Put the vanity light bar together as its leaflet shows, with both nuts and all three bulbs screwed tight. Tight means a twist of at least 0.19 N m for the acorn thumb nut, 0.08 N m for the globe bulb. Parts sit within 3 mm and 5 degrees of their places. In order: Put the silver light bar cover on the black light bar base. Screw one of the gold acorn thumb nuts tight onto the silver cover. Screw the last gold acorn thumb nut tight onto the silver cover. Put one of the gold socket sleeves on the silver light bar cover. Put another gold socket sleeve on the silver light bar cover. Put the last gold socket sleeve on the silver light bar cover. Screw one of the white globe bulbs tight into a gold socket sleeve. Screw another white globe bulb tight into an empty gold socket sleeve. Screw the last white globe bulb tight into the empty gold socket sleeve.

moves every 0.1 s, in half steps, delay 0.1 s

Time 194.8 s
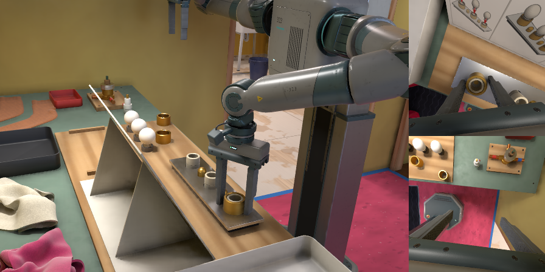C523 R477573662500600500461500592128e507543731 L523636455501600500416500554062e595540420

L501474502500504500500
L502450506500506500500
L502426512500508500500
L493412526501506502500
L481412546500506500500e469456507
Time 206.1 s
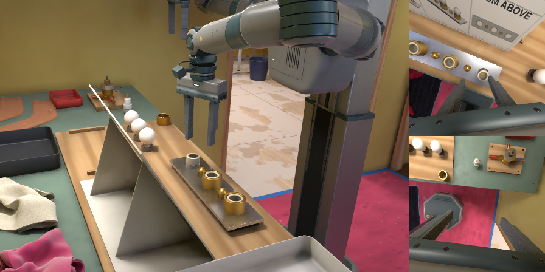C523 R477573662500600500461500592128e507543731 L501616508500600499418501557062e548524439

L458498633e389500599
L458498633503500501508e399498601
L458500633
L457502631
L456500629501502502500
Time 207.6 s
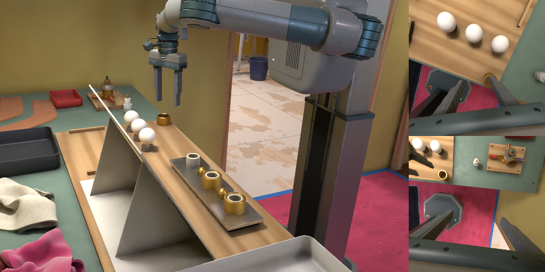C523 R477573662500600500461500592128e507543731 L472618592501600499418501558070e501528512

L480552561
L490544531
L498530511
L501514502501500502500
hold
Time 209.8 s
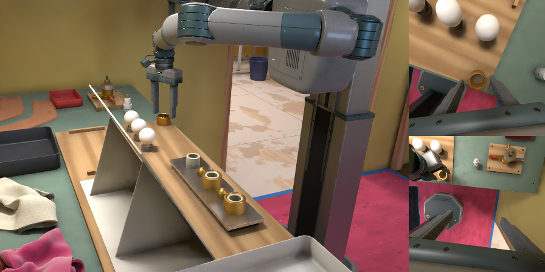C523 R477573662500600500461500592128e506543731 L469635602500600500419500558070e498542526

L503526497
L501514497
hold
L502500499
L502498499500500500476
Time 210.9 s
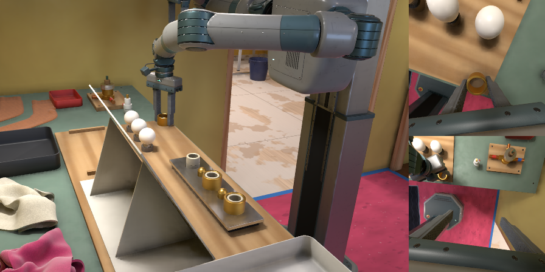C523 R477573662500600500461500592128e507543731 L469641602501600500419501558050e498545527

L501452497
L504436499500500500500
L504436499
L503450497e501466504
L503470497e500480506
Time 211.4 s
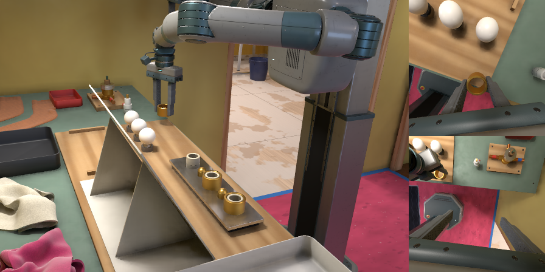C523 R477573662500600500461500592128e507543731 L469631601500600500419500558050e498540525

hold
hold
hold
L504498488
L508496476
L517492449
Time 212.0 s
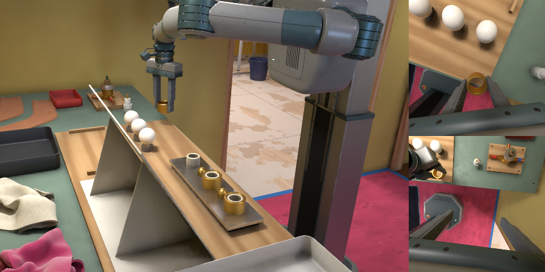C523 R477573662500600500461500592128e507543731 L469628601501600500419501558050e499537525

L528488421
L538486394e515476396
L543486375e521474385
L546488366e529474378
L547490361
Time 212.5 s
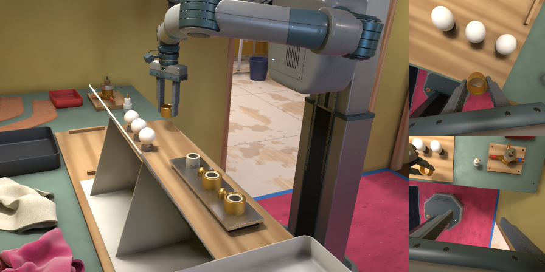C523 R477573662500600500461500592128e507543731 L475626584499600500419499558050e501533507

L545488364
L545486364
L545486364e558484380
L545486364e566480384
L545486364e575478385
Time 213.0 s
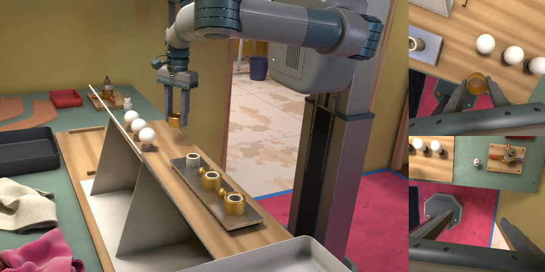C523 R477573662500600500461500592128e507543731 L484624555500600500419500558050e511529479

L547486361
L547490361499502498500
L545494364
L543500373e590500409
L538504390
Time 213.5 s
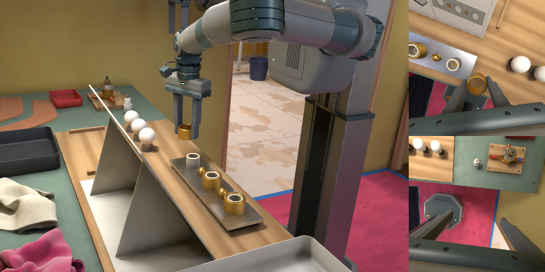C523 R477573662500600500461500592128e507543731 L493622526500600501419500559050e529526454

L528510421
L520514450
L509510473498500501500
L504504488
hold
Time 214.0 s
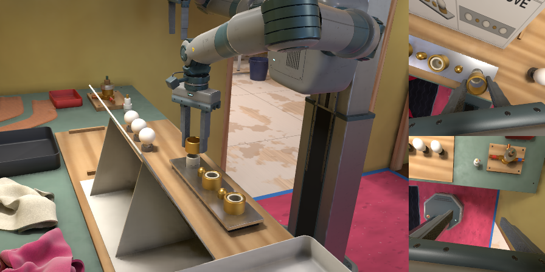C523 R477573662500600500461500592128e507543732 L498624509501600500419500559050e542527443

hold
L499506498
L497514499
L497522499
L499524498
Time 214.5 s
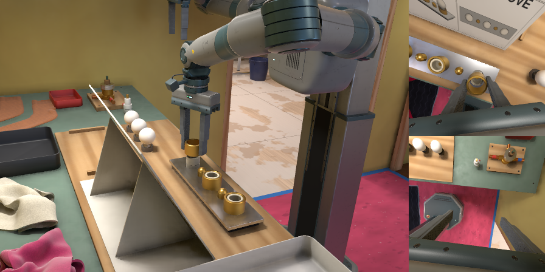C523 R477573662500600500461500592128e507543731 L498626509500600500419500559050e542528443

L500528500
L503532501
L503536501
L502534499
L502528499
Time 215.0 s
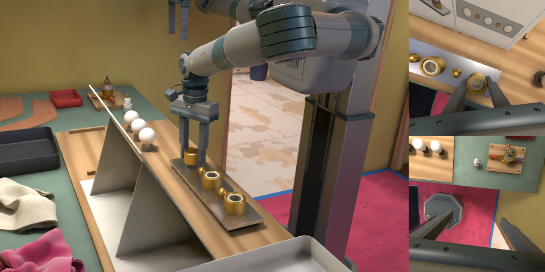C523 R477573662500600500461500592128e507543731 L498633509500600500419500559050e540532443

L502520499
hold
hold
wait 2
L502506499500500500514
L502506499500500500512
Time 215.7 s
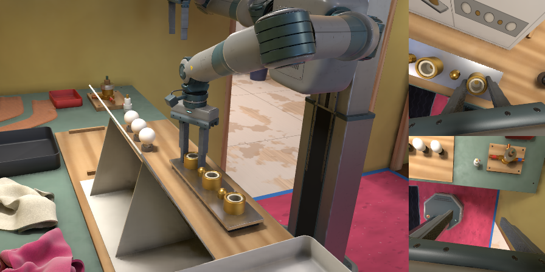C523 R477573662500600500461500592128e507543731 L498636509500600500419500559050e540535443

hold
hold
hold
hold
L504490499
L504480499500496500500e501482502
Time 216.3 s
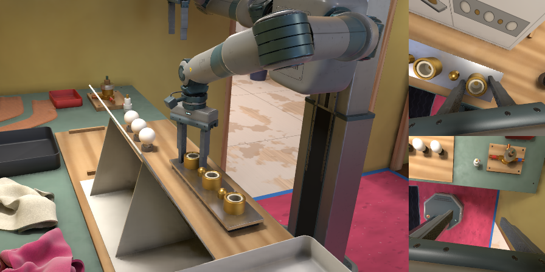C523 R477573662500600500461500592128e507543731 L497637509500600500419500559062e539536443

L500460500500494500500
L496438506500492500500
L487422516500492500500
L475418531500492500500
L456430548500494500500
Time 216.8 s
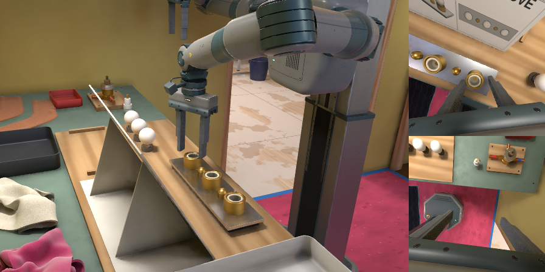C523 R477573662500600500461500592128e507543731 L496626510500600500417500555062e540529444

L437448566500492500500e436472564
L420466579500492500508e424480577
L410480585500492500500e418492588
L407488588501492502500e418506595
L407492590501492502500e423510597
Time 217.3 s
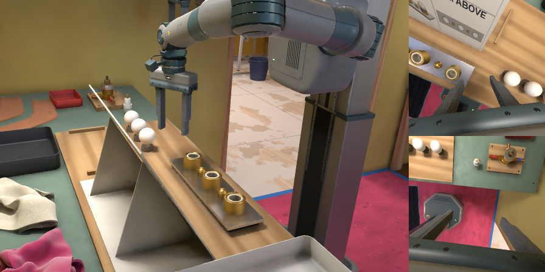C523 R477573662500600500461500592128e507543731 L480617525501600500414501550070e528523457

L414496585501492502500e430514594
L422500578501492502500e441512588
L439504561501492502500e456514570
L460508541e469516550
L479508523501496502500
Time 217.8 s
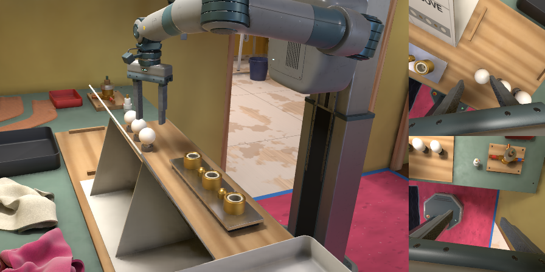C523 R477573662500600500461500592128e507543731 L463617542501600500411501545070e513525476

hold
L499502503501498502500
hold
hold
L504498499
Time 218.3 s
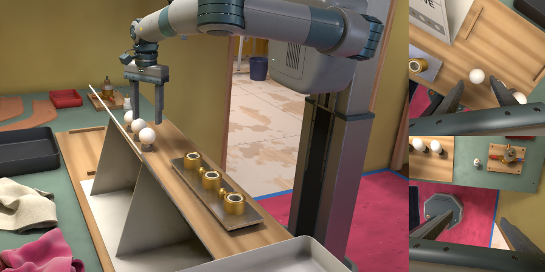C523 R477573662500600500461500592128e507543731 L461618544500600500410500544070e511527479

L504500499
L503506497
L501520497
L501540497
L499560498
L501566497
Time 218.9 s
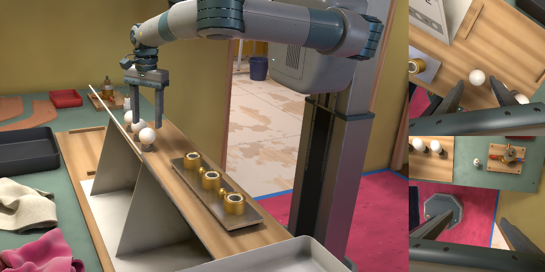C523 R477573662500600500461500592128e507543731 L461623544501600500410501544070e511529479

L504566499
L505550496e495530504
L506536498e497520503
L501518497
hold
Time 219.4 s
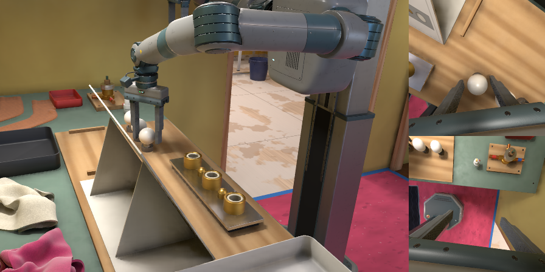C523 R477573662500600500461500592128e507543731 L461634543501600500410500544070e510537480

L502502499
L504500499500500500478
hold
hold
hold
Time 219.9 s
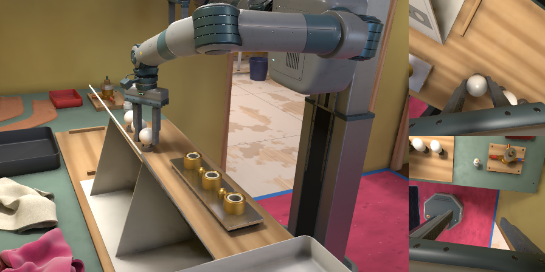C523 R477573662500600500461500592128e507543731 L461635543500600500410500544051e509537480

L504496499
L504490499500500500497
L504480499
L504466499
L503452501
L503440501
L501434502e503460503
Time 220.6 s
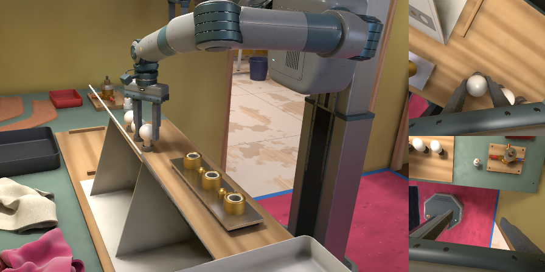C523 R477573662500600500461500592128e507543731 L461631543501600500410500544050e510535479

L503444501
L502458499
L504476499
L502488499
hold
